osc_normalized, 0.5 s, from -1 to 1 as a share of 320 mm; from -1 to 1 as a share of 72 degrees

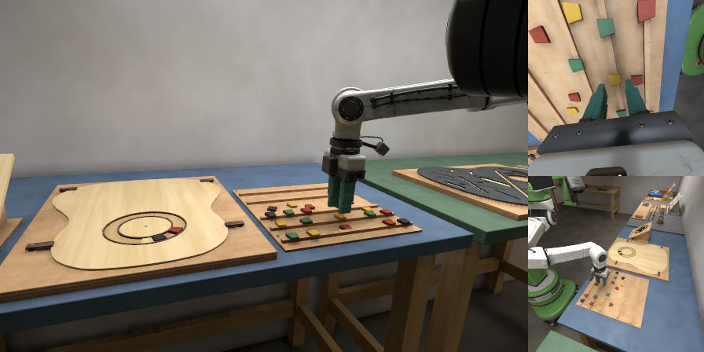R 740 -158 35, 0 0 -100, -100 8 0, 34. Base. Camera 167 315 295, 87 -42 -27, -43 -90 4

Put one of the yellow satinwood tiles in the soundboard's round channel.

[-0.001, -0.009, -0.057, 0.000, 0.000, 0.007, 0.27, 0.000, 0.000, 0.000]
